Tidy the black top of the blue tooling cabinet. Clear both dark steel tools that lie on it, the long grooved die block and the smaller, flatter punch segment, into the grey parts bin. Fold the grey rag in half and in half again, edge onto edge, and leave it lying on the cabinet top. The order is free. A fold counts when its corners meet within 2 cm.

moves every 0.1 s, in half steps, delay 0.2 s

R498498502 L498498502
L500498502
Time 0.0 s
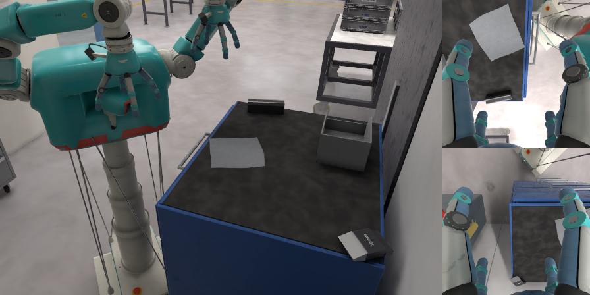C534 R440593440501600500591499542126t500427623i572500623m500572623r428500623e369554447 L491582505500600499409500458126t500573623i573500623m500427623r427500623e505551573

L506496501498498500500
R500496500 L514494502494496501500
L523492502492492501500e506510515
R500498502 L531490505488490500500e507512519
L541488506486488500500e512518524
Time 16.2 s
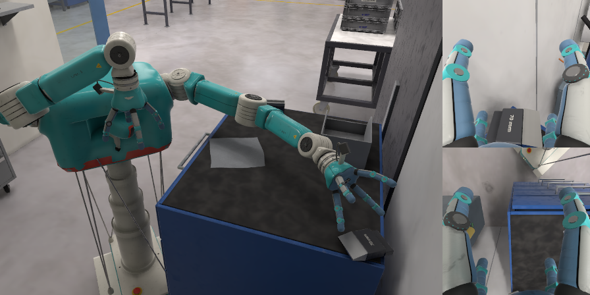C534 R440615440501600500591499542126t500427623i572500623m500572623r428500623e375594437 L579634393536512407430438465126t500573623i573500623m500427623r420500621e520632503

Lm500498499
hold
hold
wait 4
R498502502e500508498 L500502502e500508498
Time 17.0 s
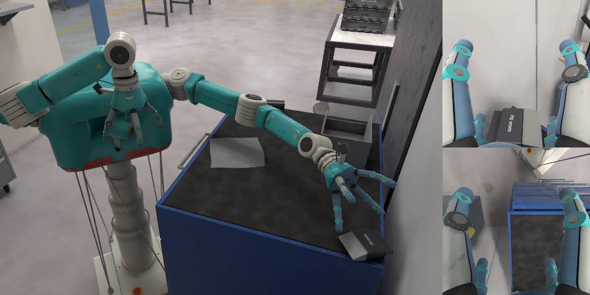C534 R440615440501600500591499542126t500427623i572500623m500572623r428500623e375594437 L579634393536512407430438465126t500573623i573500623m500422621r417500619e520632503

R500516500e500522498 L500518502e502522498
R500534500e501538496 L498536500e504538501
R500544500e499544494 L500544500e507544503
R498542502e499544494 L500540502e509544505
R499530504e500536498 L499526504e509534507
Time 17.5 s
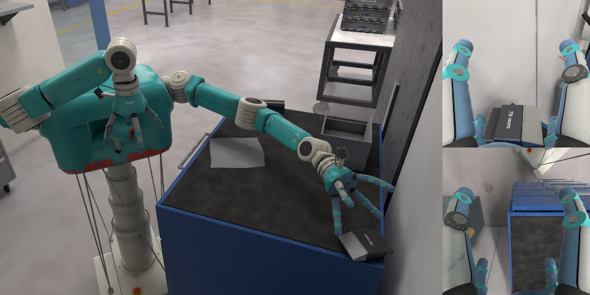C534 R440619440501600500591499542126t500427623i572500623m500572623r428500623e375599436 L579639393536512407430438465126t500573623i573500623m500422621r417500619e521637503

R499512504e500520500 Le507518505
hold
hold
R498498502
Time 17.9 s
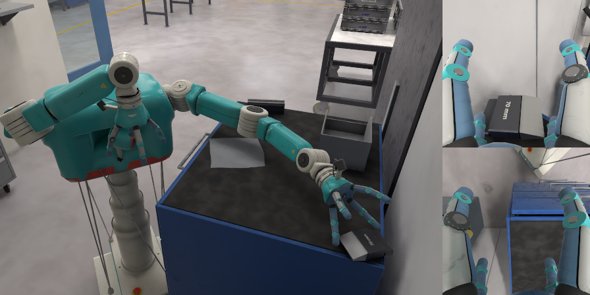C534 R440627440501600500591499542126t500427623i572500623m500572623r428500623e375606435 L579646393536512407430438465126t500573623i573500623m500422621r417500619e522644504

hold
Lr495500496
Lr501500500
Lr501500500
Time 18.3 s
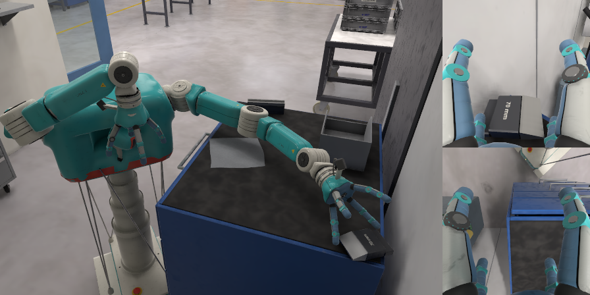C534 R440626440501600500591499542126t500427623i572500623m500572623r428500623e375606435 L579646393536512407430438465126t500573623i573500623m500422621r417500619e522644504

Lr499500500
hold
Lr497500498
Lr502500501
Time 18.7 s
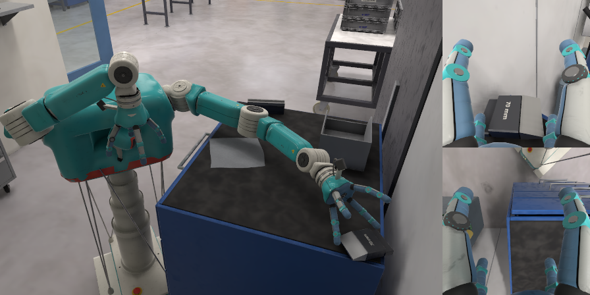C534 R440626440501600500591499542126t500427623i572500623m500572623r428500623e375606435 L579646393536512407430438465126t500573623i573500623m500422621r419500620e522644504

Lr504500502
Lr505500502
Lr504500502
Lr505500502
Lr505500502
hold
Lr504500501
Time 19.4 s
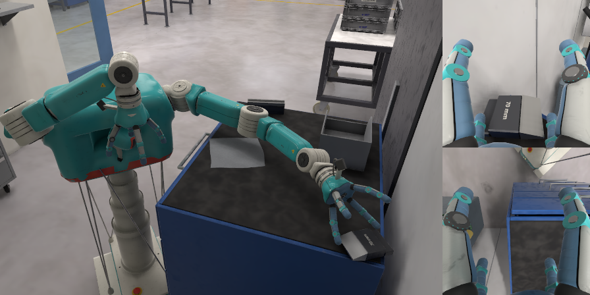C534 R440626440501600500591499542126t500427623i572500623m500572623r428500623e375606435 L579646393536512407430438465126t500573623i573500623m500422621r425500622e522644504

L500498500
L501500496498502498500
L501504494
L499508494500500498500
L499508496500500498500
